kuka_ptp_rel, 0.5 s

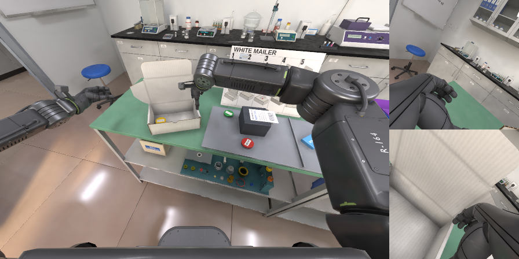R joints 99 21 -95 88 66 -68 63, 603 -3 930, 0 2 -100, 98 18 1, 70, tips 12 -2 104, 17 81 106, 3 80 105, -11 81 102, -23 79 90. L joints 85 81 -94 101 39 -8 130, 611 363 967, 59 -75 -29, -79 -62 2, 53, tips 13 -6 104, 18 -72 105, 3 -72 105, -10 -72 102, -23 -74 92. Torso joints 604. Base. Head 0 48. Camera 132 2 1272, 67 0 -75, 0 -100 0

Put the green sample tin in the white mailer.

R: PTP_REL {A1 -1.31, A2 13.04, A3 -0.14, A4 1.38, A5 2.21, A6 4.98, A7 -11.45}
R: GRIP(71.2)
R: SET_thumb({thumb_x -0.1, thumb_y -1.2, thumb_z 0.0})
R: SET_index({index_x 0.0, index_y 1.0, index_z 0.0})
R: SET_middle({middle_x 0.0, middle_y 1.0, middle_z 0.0})
R: SET_ring({ring_x -0.1, ring_y 1.1, ring_z 0.1})
L: PTP_REL {A1 -0.49, A2 -0.01, A3 0.32, A4 -0.10, A5 -0.50, A6 0.17, A7 0.43}
L: GRIP(52.7)
SET_torso({t1 1.0})
